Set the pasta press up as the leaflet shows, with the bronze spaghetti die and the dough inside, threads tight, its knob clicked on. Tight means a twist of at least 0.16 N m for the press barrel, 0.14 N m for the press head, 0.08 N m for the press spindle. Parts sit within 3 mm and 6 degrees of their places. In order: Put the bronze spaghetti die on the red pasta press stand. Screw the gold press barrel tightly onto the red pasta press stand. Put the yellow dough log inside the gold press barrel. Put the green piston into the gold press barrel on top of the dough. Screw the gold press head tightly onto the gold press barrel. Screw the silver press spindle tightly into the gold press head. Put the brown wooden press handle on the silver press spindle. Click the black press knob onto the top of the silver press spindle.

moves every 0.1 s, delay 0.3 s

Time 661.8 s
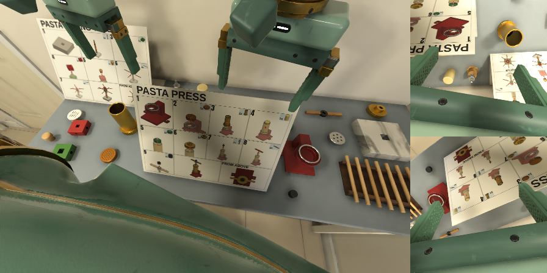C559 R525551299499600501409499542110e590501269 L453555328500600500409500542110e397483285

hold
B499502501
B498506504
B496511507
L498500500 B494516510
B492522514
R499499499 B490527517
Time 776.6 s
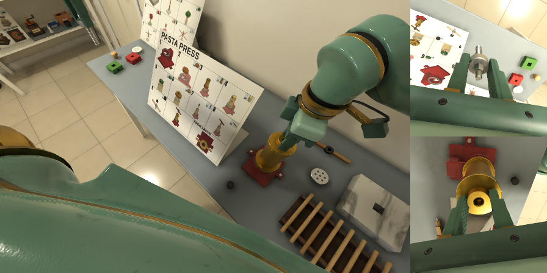C559 R552587297498600500454499411032e613546261 L425553366500600500419500558027e389521307

hold
R500499499500500500517
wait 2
R500500500
hold
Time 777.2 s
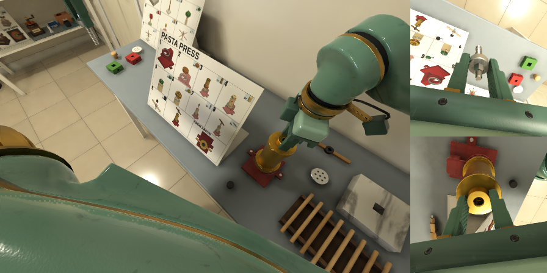C559 R552587297499600500461499408036e613545261 L425553366500600500419500558027e389521307

hold
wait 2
R500491499 L508500495
R500482499500499500500 L518501490
R504478500500495500500 L528501484
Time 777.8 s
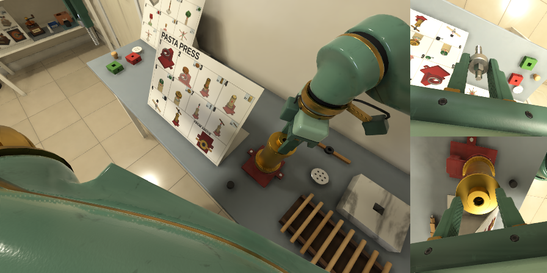C559 R552587297499600500461499408048e613545261 L425553366500600500419500558027e389521307

R509479502500489500505 L536501479500499500500
R518486504500479500500 L542502476
R527496506500469500500 L546504475
R533510508500461500497 L547504474
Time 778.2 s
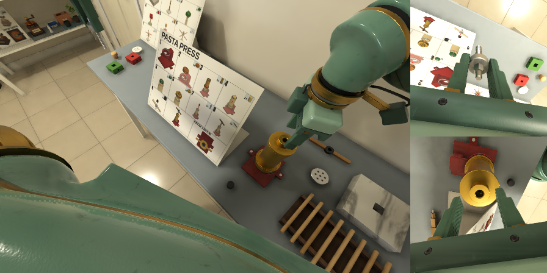C559 R553581297499600500465499407048e614541261 L432554362500600500419499558027e390520307

R537521510500455500500 L548503473499499499500
R539528511500453499500 L548503472
R539531510501454499500 L547503473
R539532510501454500500 L547502474500499499500
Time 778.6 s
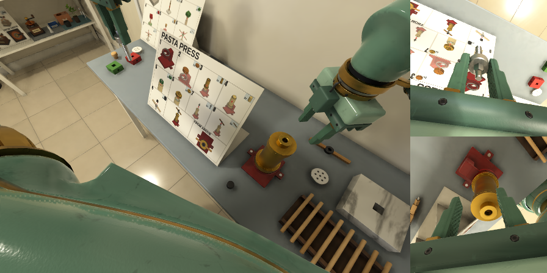C559 R565581301499600499517499401050e619535255 L454556350499600501418499557027e394517311

R539533510501454500500 L546502475
R538534510501454499500 L546503475
R538534510501453499500 L547503474e538482513
R538533510501453500500 L547503474500499499500e541482511
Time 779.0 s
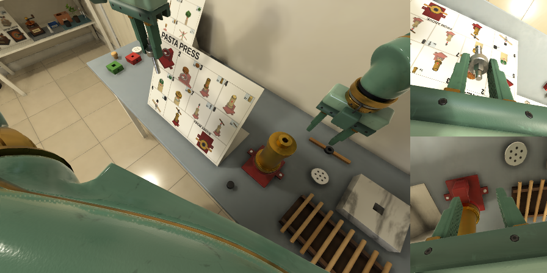C559 R582594306500600499577499436050e625536247 L475558339499600501417499556027e404510317

R538533510501454500500 L546502474
R537534510501454499500 L546503474
R536533510501455499500 L546503474499499499500
R531530508501461499500 L547503474
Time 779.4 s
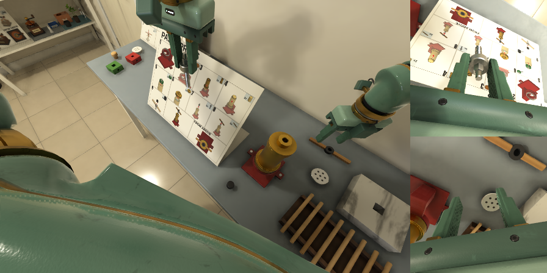C559 R598609310500600499600500502050e626539244 L495559327499600501416499555027e421502323

R525527506501468500500 L548503474
R518521505501477500500 L548503474
R511514503501485499500 L547502474500499499500
R505507502500493499500 L547502474
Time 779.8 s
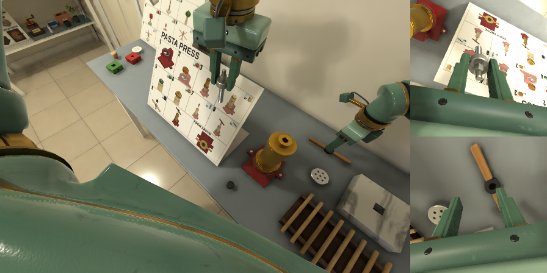C559 R613623313501600500580499561050e625544246 L515561316499600500416499554027e441497325

L546503474
L543508476500499499500
L538512480
L527511485
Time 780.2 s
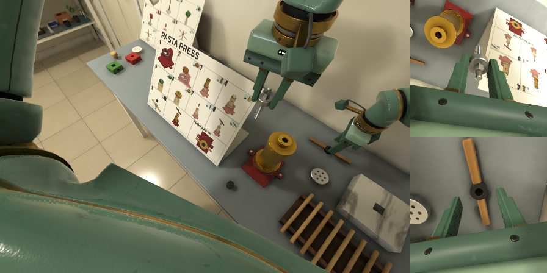C559 R618629315501600500566499575050e623547248 L536563305499600500415499553027e464495322

L517509490
L508505495
hold
hold
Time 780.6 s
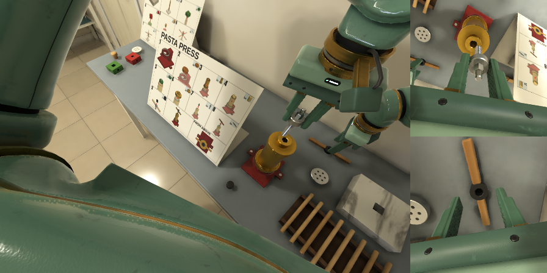C559 R617629315501600500567499575050e623547248 L549567298499600500415499552027e481497317

hold
hold
L500499500
R499500500
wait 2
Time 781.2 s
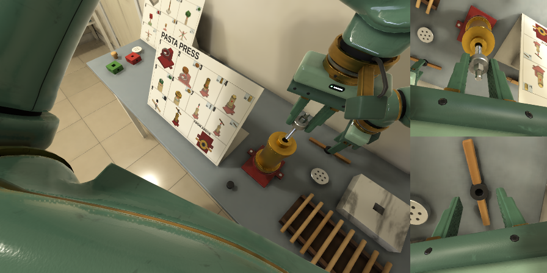C559 R618629315501600500567499575050e623547248 L551568297500600500415500553027e483498317

hold
L500500499
L500501499
L499503499
L499504499
L499504500501499500500
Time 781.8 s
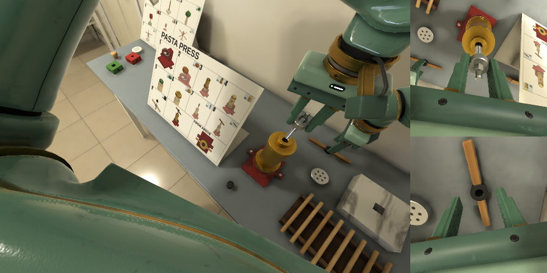C559 R617629315501600500567499575050e623547248 L551569297500600500415500553027e483498316

L500504500
L500504499500500500500
hold
L499501500
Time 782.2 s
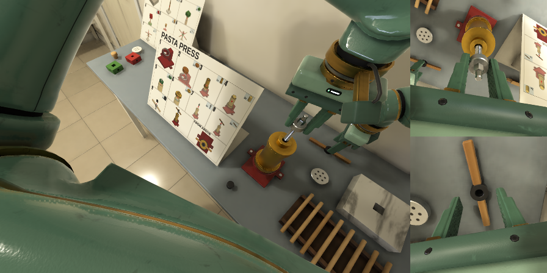C559 R617629315501600500567499575050e623547248 L551570297500600500415500552027e484499317

L499500499
hold
hold
L499500499500511500500
L499500499500524500500
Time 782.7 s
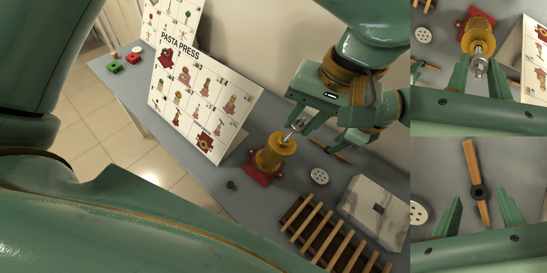C559 R617629315501600500567499575050e623547248 L551572297500600500415499552027e484500317

L499500499500537500500
L500500499500547500500
L500500499499550500500
L500500499499551500500
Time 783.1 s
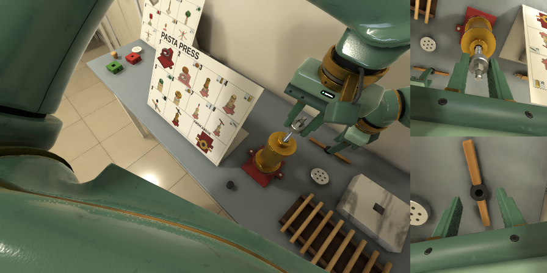C559 R617629315501600500567499575050e623547248 L551572297500600500430499571027e484502318

L500501499500552500500
L500501499500552500500
L500501499499552500500e502527506
L500501499499552500500
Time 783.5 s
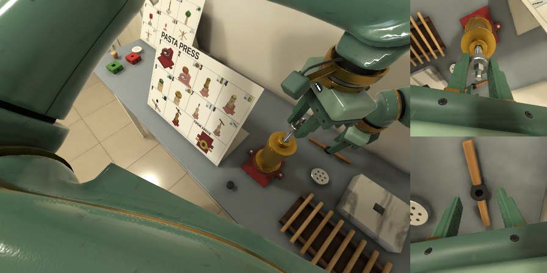C559 R617629315501600500567499575050e623547248 L551572297500600500489499599027e484511322

L500501499500551500500
L500501498500552500500e503526502
L500501498499552500500
L500501498499552500500
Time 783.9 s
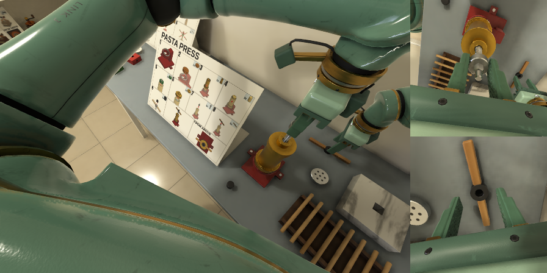C559 R617629315501600500567499575050e623547248 L551572297500600501571500571027e485522325

L500501498500552500500e505525498
L500501498500552500500
L500501498499551500500e503516498
L500501498499551500500e501509499
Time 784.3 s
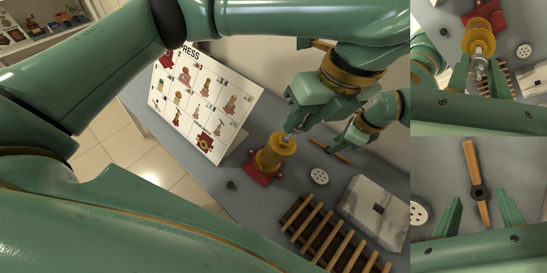C559 R617629315501600500567499575050e623547248 L551572297500600501600500499027e486532325

L500501498500552500500e501505499
L499501498500552500500e500502500
L499501498499552500500e500500500
L499501498500552501500e500500500
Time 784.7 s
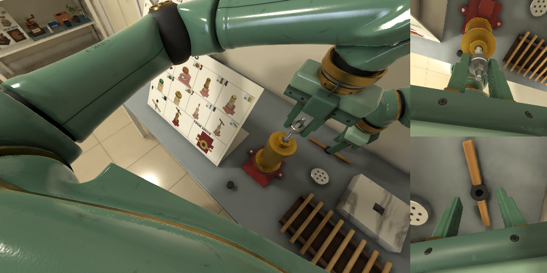C559 R617629315501600500567499575050e623547248 L551572297500600500570500429027e488538324

L499501498500551501500e501503499
L500501498500549501500e501503499
L499501498500541500500e500500500
L499501498500529500500
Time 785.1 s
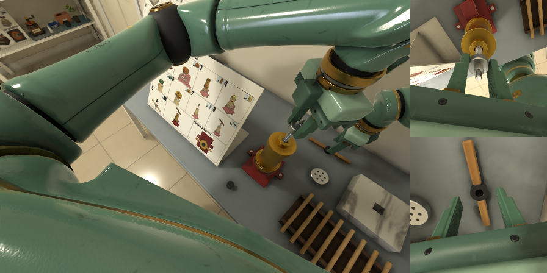C559 R617629315501600500567499575050e623547248 L551573297500600500508500400027e488539324

L499501498500516501500
hold
hold
L499500499500499500514
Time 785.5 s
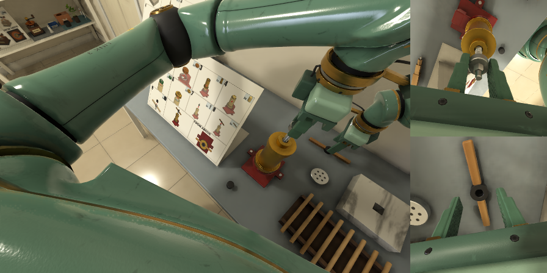C559 R617629315501600500567499575050e623547248 L551573297500600500447500415027e488540324

L499499499500497500510
L499498499500488500500
L500499499500477500500
L500500500500464500500
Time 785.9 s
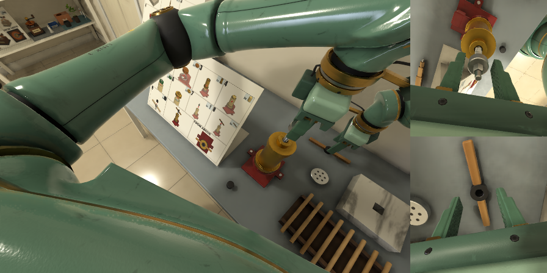C559 R617629315501600500567499575050e623547248 L551573297500600500446500416041e488540324

L500499500500454500500
L499499500500450500500
L499499499500449500500
L500499499500449500500
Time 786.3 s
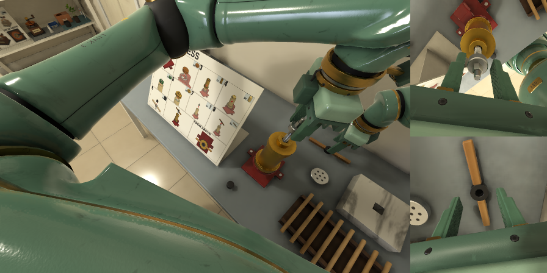C559 R617629315501600500567499575050e623547248 L551573297500600500477500403037e487535325

L500499500500448500500
L499499500500449499500
L499499500500449499500
L500499500499449500500
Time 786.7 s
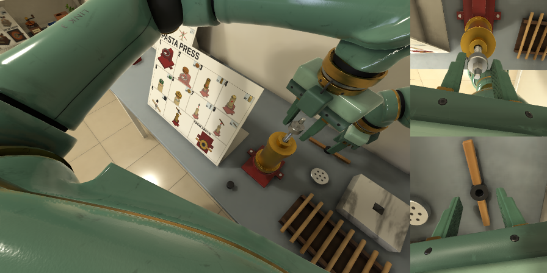C559 R617629315501600500567499575050e623547248 L551573296500600501560501420037e486525325

L500499499499449500500
L500499499500449500500
L499499499500449500500
L499499499500449500500
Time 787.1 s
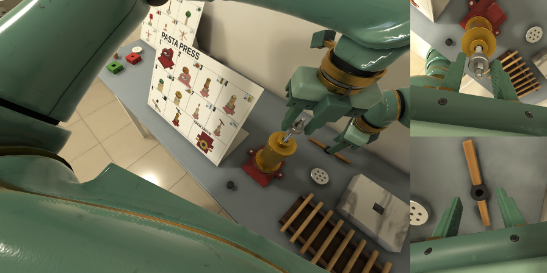C559 R617629315501600500567499575050e623547248 L551573297500600500599500486037e484515323

L499500500500449500500
L500500500500449500500
L500499499500449500500
L500499499500448500500
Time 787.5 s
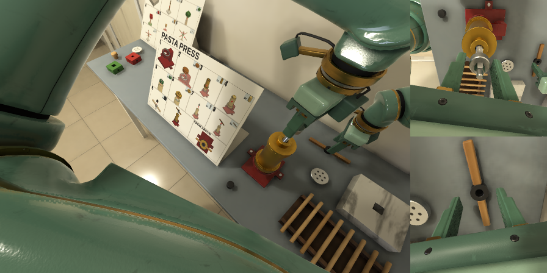C559 R617629315501600500567499575050e623547248 L551573296500600500580500561037e484505320

L500499500500449500500
L500499500500449500500e502486488
L499499500500449500500e500494495
L499500500500449500500e500500500
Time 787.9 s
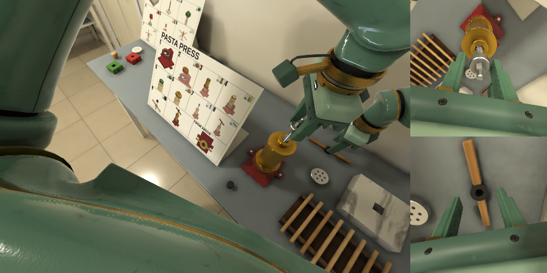C559 R617629315501600500567499575050e623547248 L551573297500600500513500599037e485495314

L499500500500449500500e499499500
L500499499500449500500e500499499
L500499499500450500500e500500500
L500500499500460499500e499499500
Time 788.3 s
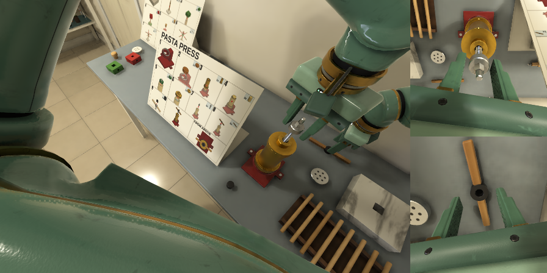C559 R617629315501600500567499575050e623547248 L551572297500600500447500585037e485492311

L499500500500472499485e499500501
L499499499500485500500
L500499499500497500500
L500499499500511500500
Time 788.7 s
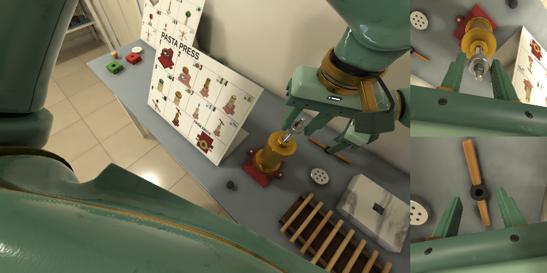C559 R617629315501600500567499575050e623547248 L551573297500600500403500524036e485491310

L500499499500524500492
L500499499500538500500
L500500499500548500500
L500500499500553500500
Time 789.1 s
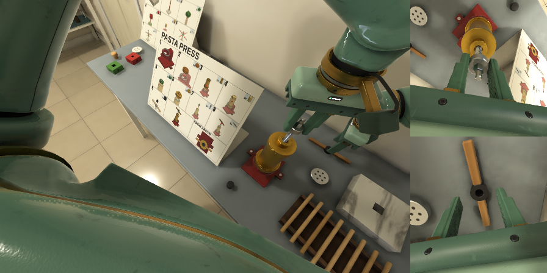C559 R617629315501600500567499575050e623547248 L551573297500600500404500528027e485492311

L500499499500554500500
L500499499500554500500
L500500499500554500500
L500500498500554500500
